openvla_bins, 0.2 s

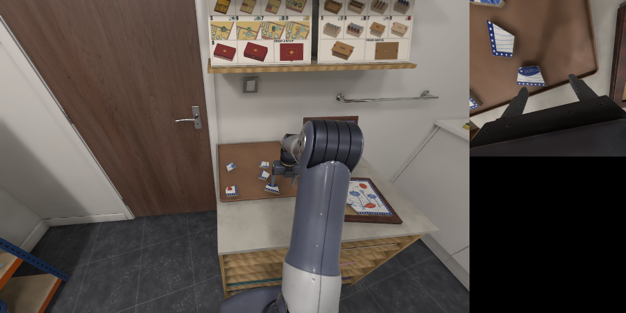R 225 122 805, 1 78 63, 100 -1 0, 84. Base. Camera 1492, 0 -77 -63

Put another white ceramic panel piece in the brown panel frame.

107 132 135 128 124 124 195 128 128 128
